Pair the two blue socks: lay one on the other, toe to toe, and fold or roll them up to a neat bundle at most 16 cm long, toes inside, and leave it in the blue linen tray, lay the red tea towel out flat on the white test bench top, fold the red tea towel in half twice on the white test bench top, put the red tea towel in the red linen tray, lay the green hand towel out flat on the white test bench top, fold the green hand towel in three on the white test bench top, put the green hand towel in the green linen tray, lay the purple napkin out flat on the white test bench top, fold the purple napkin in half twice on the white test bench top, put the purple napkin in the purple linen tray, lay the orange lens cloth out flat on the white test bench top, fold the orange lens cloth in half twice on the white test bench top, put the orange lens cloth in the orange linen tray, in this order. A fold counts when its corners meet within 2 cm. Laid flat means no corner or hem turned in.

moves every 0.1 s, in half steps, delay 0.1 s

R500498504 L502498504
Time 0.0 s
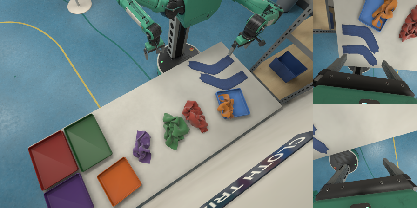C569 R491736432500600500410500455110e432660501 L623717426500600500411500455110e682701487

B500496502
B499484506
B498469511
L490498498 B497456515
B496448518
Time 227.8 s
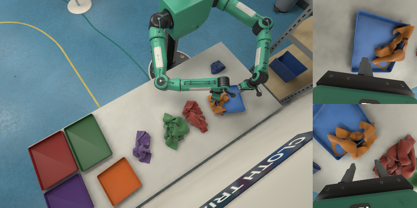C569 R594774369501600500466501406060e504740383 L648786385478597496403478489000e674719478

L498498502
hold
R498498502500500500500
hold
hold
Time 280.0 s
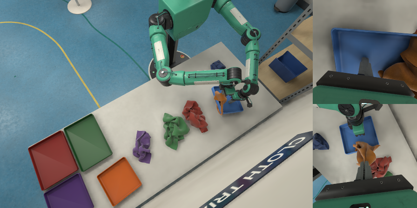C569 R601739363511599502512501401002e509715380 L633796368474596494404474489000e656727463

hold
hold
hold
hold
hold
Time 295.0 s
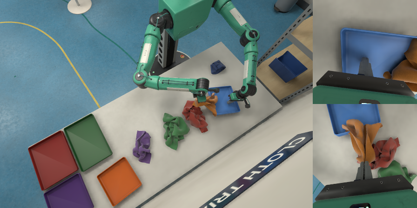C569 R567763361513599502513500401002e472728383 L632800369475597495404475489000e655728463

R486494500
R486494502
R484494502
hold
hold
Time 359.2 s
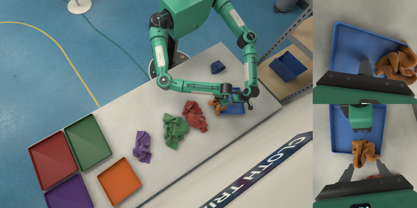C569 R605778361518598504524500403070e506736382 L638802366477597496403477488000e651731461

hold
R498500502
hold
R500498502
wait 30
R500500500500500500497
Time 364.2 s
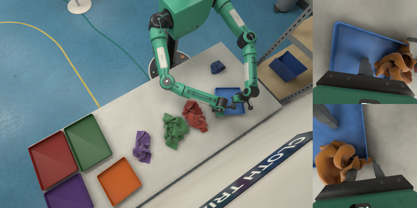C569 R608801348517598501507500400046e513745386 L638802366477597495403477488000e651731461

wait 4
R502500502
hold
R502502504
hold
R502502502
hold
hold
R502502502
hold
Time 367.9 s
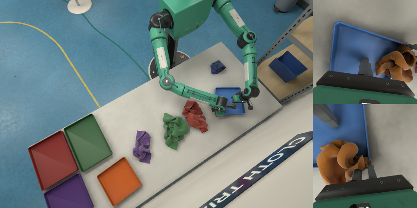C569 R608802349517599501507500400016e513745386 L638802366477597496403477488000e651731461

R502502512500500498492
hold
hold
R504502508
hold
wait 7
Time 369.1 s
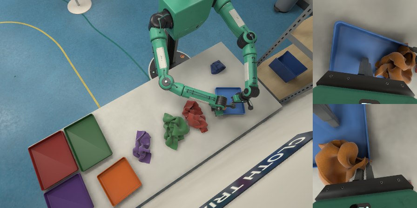C569 R608802350518598500506499400007e512746386 L638802366477597496403477488000e651731461

hold
hold
hold
hold
hold
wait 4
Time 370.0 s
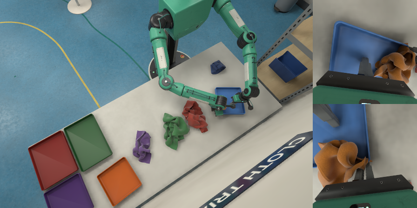C569 R608802350518598500506499400007e512746386 L638802366478597496403477488000e651731461

hold
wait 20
R502502508502498500505
R502502508502498500495
R500500504500500500494
R500498504
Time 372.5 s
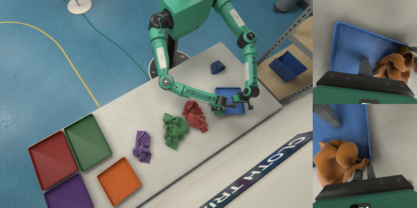C569 R608802351517598501507500400007e512746386 L638802366477597496403477488000e651731461

R500500504
hold
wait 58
R496498502500498500505
R494498502500498500495
hold
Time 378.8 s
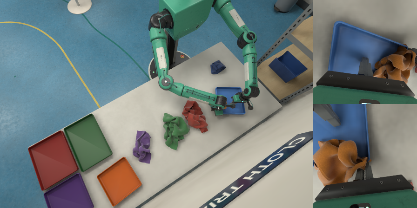C569 R607802351518598501507500400010e511746386 L638802366477597496403477488000e651731461

hold
R500498504
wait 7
R500496504
R498492502
R498486502
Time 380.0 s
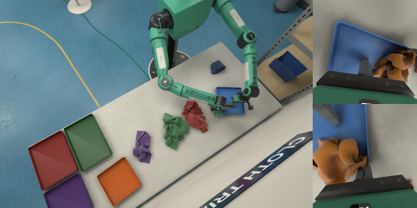C569 R606802351517598501507500400003e510746386 L638802366477597496403477488000e651731461

R498480502500500500500
R498478500
R498476500
R496480500
R496482500
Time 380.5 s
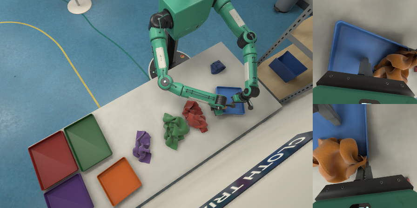C569 R606799351517599501507500400003e510745385 L638801366477597496403477488000e651730461

hold
hold
hold
hold
hold
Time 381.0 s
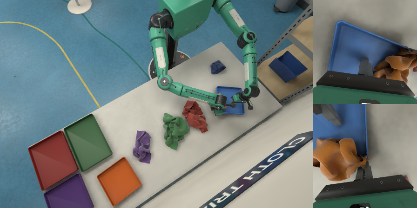C569 R605798351517599501507500400003e509744385 L638801366477597496404476488000e651730461

R498490498
R496488496
R492486494
R488486492
R488486490
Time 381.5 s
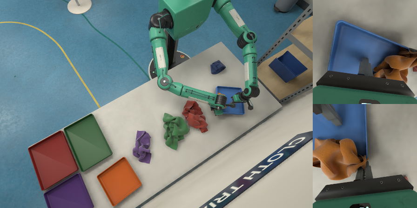C569 R605797350517599502508500400003e509744385 L637800366476597496404476489000e650730461

R490486490
R492488492
hold
hold
hold
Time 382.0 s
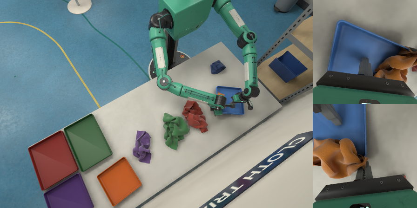C569 R604797349517599502508500400003e508744385 L637800366476597495404476489000e650730461

hold
R494486498
R496484502
R496482504
R496480504
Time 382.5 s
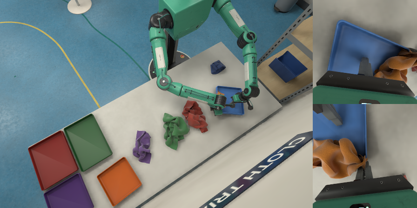C569 R604796350517599502508500400003e508744385 L637800366476597495404476489000e651730461

hold
hold
hold
hold
hold
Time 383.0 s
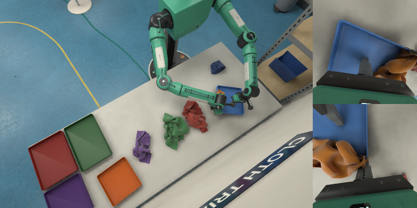C569 R604795351517599501507500400003e508744384 L637800366476597496404475489000e650730460

hold
R496486494
R496486488
R496486484
R496486484
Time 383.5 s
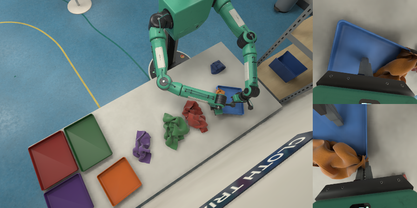C569 R604795350517599502508500400003e508743384 L637800366476597496404475488000e650730460

hold
hold
R494486492
hold
hold
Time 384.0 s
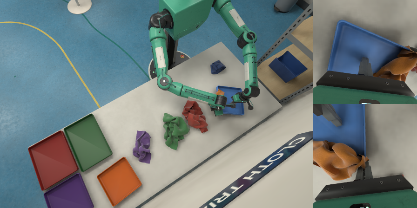C569 R604795349517599502508500400003e509743384 L637799366476597495404475488000e650730461

hold
hold
R494486500
R492486504
R490486506
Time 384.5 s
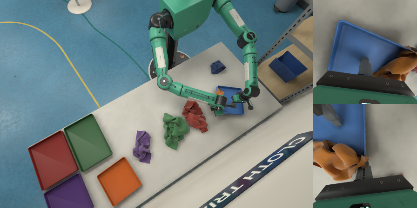C569 R604795349517599502508500400003e509743384 L637799366476597495404475488000e651730461

R488486504
hold
R492486496
hold
hold
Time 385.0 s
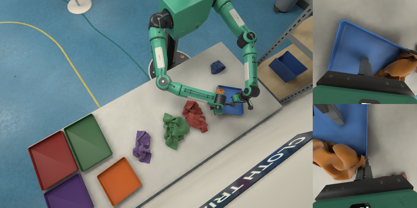C569 R603795351517599502508500400003e507744384 L636799366476597495404475489000e650730460

hold
hold
hold
hold
hold
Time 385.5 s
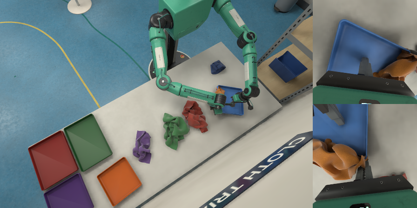C569 R603795351517599502508500400003e507743384 L636799366476597495404475489000e650730460

hold
hold
hold
hold
hold
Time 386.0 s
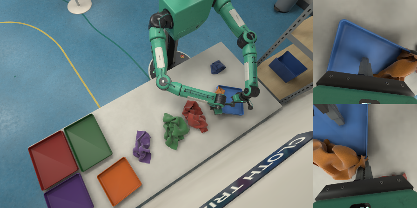C569 R603795351517599502508500400003e507743384 L636799366476597495404475489000e650730460

hold
hold
hold
hold
hold
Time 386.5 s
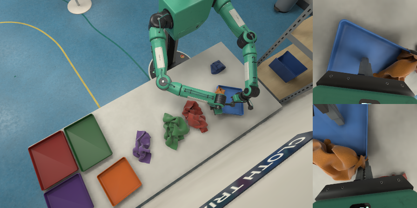C569 R603795351517599502508500400003e507743384 L636799366476597495404475489000e650730460

hold
hold
hold
hold
hold
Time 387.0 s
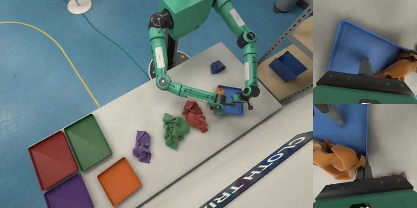C569 R603795351517599502508500400003e507743384 L636799366476597495404475489000e650730460

hold
hold
hold
hold
hold
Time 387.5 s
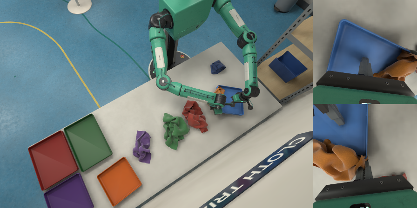C569 R603795351517599502508500400003e507743384 L636799366476597495404475489000e650730460

hold
hold
hold
hold
hold
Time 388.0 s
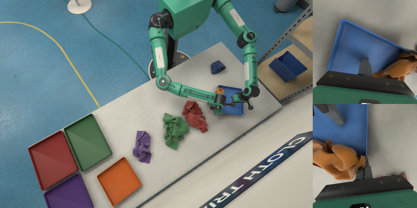C569 R603795351517599502508500400003e507743384 L637799366476597495404475488000e650730460

hold
hold
hold
hold
hold
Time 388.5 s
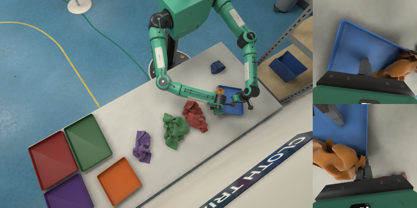C569 R603795351517599502508500400003e507743384 L637799366476597495404475488000e650730460

hold
hold
hold
hold
hold
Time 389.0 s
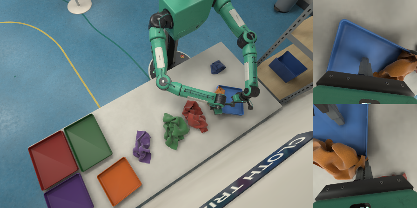C569 R603795351517599502508500400003e507743384 L637799366476597495404475488000e650730460

hold
hold
hold
hold
hold
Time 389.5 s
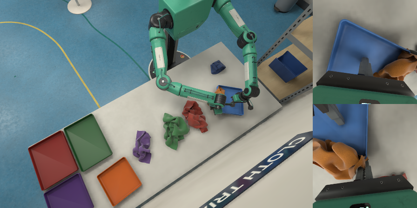C569 R603795351517599502508500400003e507743384 L636799366476597495404475488000e650730460

hold
hold
hold
hold
hold
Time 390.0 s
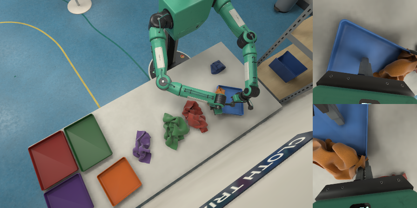C569 R603795351517599502508500400003e507743384 L636799366476597495404475488000e650730460

hold
hold
hold
hold
hold
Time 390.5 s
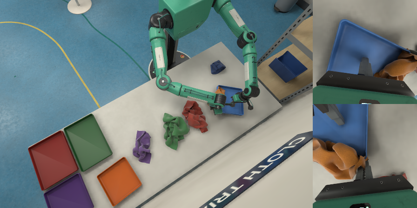C569 R603795351517599502508500400003e507743384 L636799366476597495404475488000e650730460

hold
hold
L510526508
L508528508
hold
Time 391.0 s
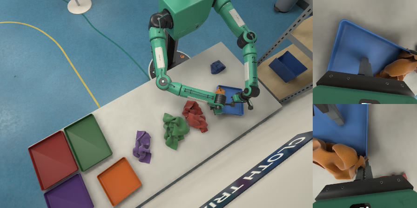C569 R603795351517599502508500400003e507744384 L636799366476597495404475488000e650730460

L508528508
hold
hold
hold
hold
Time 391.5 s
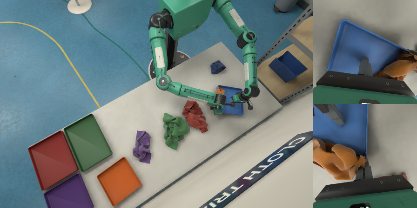C569 R603795351517599502508500400003e507744384 L636800366476597495404475488000e650730460

hold
hold
R490486494
R486490494
R484492492
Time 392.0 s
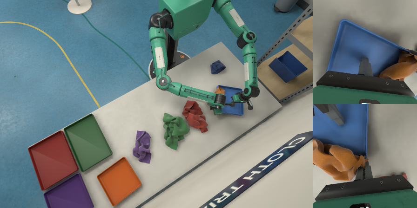C569 R603795351517599502508500400003e507744384 L636800366476597495404475488000e650730460

R482492490
L512526508
hold
hold
hold
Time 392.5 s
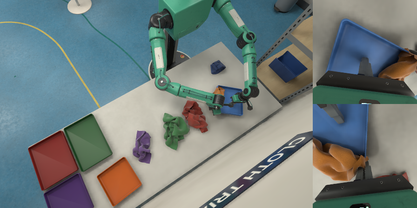C569 R602796351517598502508501400003e505744384 L636800365475597495404475489000e650730460

hold
hold
R488490494
R486494496
R484498496
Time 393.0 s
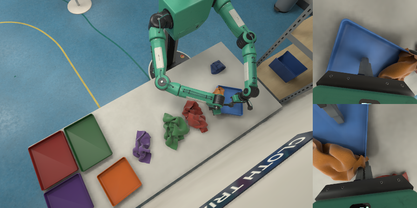C569 R602796351517598502508500400003e505744384 L636800365475597495404475489000e650731460

R484498494
R484494494
hold
hold
hold
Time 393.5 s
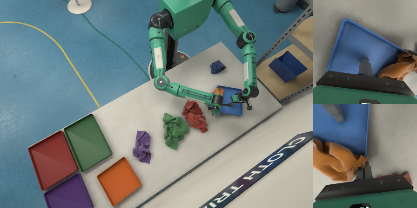C569 R601798351518598502508500400003e504745385 L635801365475597495404474489000e650731460

hold
hold
R488490492
R486494492
R484498494
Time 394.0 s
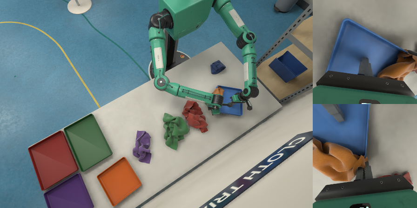C569 R601798351518598502508500400003e504745385 L635801365475597495404474489000e650731460

R484500494
R484500494
R488498494
hold
hold
